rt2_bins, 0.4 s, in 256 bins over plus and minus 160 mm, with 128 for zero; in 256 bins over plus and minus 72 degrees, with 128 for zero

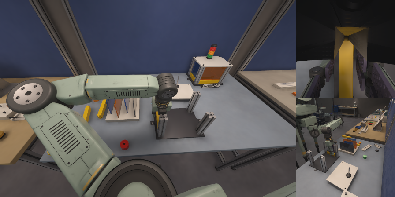R 536 -164 50, 22 -4 -98, -21 -98 -1, 34. Base. Camera 235 -22 500, 69 -19 -70, -27 -96 0

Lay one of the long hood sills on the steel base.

0 128 126 195 128 128 128 184 128 128 128
